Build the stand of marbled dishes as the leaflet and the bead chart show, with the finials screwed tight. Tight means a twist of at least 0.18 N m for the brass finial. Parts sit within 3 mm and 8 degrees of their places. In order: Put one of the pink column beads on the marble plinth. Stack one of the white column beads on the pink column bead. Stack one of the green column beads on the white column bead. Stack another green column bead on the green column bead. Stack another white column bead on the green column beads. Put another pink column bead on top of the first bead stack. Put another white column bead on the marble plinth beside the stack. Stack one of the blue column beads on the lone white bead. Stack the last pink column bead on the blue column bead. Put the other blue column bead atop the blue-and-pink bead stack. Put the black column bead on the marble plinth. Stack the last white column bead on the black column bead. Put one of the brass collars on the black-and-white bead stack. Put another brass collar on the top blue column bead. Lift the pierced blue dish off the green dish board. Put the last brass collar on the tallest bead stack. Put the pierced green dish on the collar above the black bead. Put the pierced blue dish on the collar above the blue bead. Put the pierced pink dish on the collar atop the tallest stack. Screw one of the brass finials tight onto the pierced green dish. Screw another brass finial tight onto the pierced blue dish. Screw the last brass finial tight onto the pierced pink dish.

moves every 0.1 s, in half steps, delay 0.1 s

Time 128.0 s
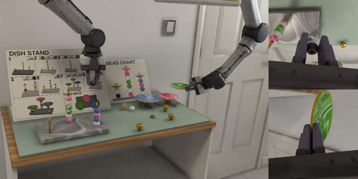C517 R579605616434546559466411531004e659523614 L462577516500600501597499523023e421471479

L441488417500538500500
L444488422500538500500
L449494430500538500500
L458500444500536500500
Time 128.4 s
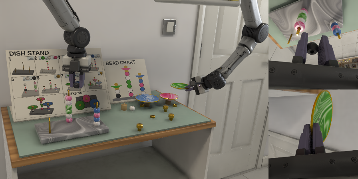C517 R579605616434546559466411532004e659523614 L450574499500600500600500495023e423456472

L464508454500534500500
L462526451498532501500
L458542444498530501500
L462560446500532500500
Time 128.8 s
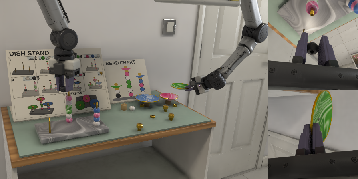C517 R579605616434546559466411531004e659523614 L442575490500600501596500472023e423452471

L468568456500532500500
L479558471500526500500
L487538482500516500500
L493518493498508501500
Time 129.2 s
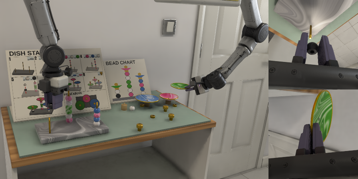C517 R579605616434546559466411531004e659523614 L434589479501600500587500450023e422462473

L499506498
hold
hold
L497510499
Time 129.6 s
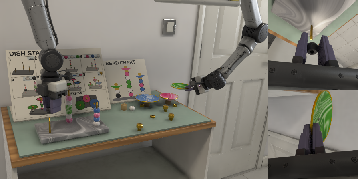C517 R579605616434546559466411531004e659523614 L434591478500600500585500447023e422464474

L497522499502500499500
L499530498
L499532498
L500534500
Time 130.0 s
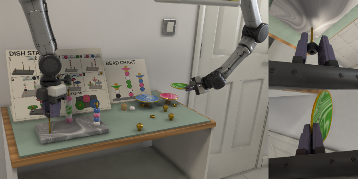C517 R579605616434546559466411531004e659523614 L433596478501600500585500447023e422468475

L500534500
L499532498
L497532499
L499534498
